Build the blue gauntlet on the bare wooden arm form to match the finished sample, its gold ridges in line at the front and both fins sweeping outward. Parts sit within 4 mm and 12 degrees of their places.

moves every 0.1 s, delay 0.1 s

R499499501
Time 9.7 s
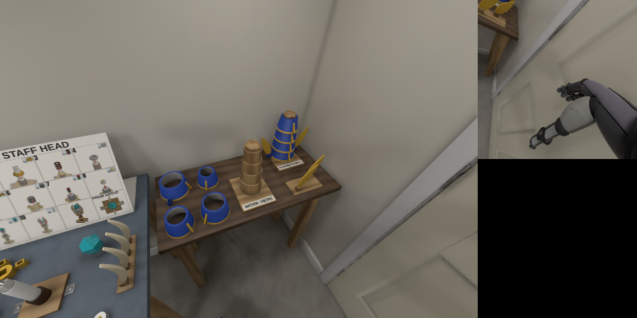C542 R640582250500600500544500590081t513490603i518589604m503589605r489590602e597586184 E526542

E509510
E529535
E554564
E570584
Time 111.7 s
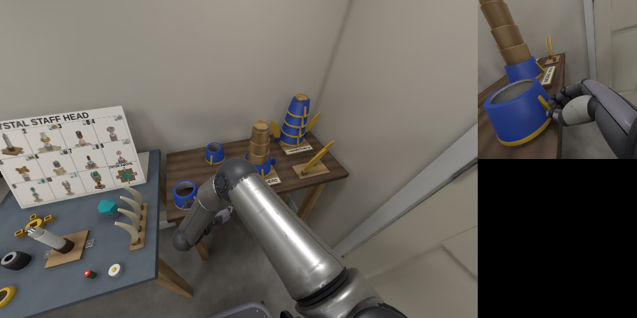C546 R484649339503544590600500497001t513533604i520547605m505547606r491535549e498570304 E485546

R500493499r500501498
R500493499
R500495499
R500496500
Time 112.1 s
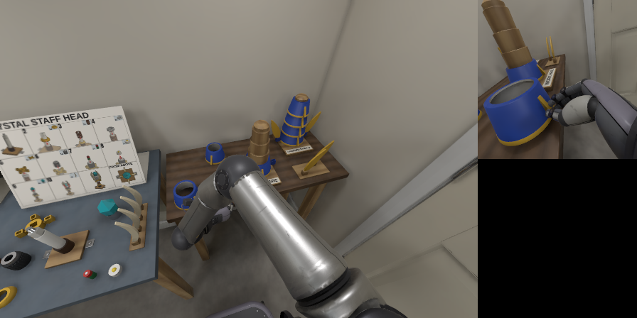C546 R484647339503544590600500497001t513533604i520547605m505547606r491536547e498568304 E485546

hold
hold
R500499499
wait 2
R500497499
R500494499m498478485
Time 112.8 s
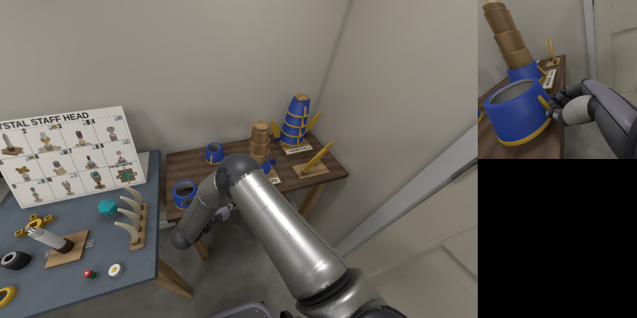C546 R484646339503544590600500497001t513533604i520547605m505547606r491536547e498568304 E485546

R500490499501500499500
R500488500502501499500
R500486500502501498500
R500485500
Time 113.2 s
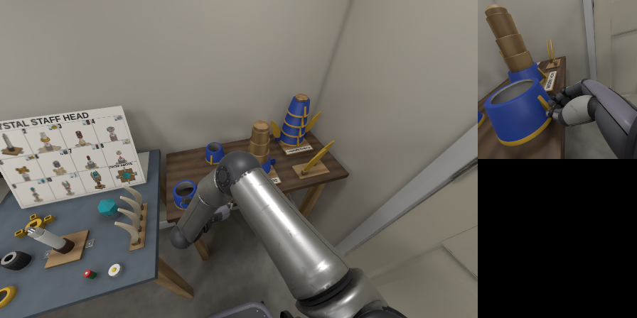C546 R484643339503543590600499497001t513533605i520547605m505547605r491536547e498566304 E485546

R500486500501500498500
R500488500
R500491499501500499500
R500493500501501499500
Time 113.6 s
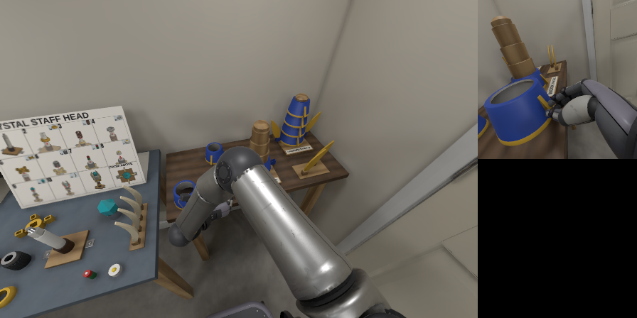C546 R484638339504542591600497497001t513533605i520547605m505547605r491536547e499563304 E485546

R499495500
hold
R499499499t506539474
hold
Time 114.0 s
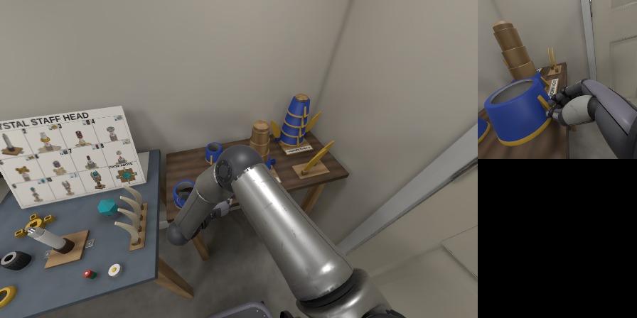C546 R484637339505542591600496496001t513533605i520547605m505546605r491536547e499562303 E485546

hold
R501496499501499500500
R501492500
R502486500
R502483500500499500500
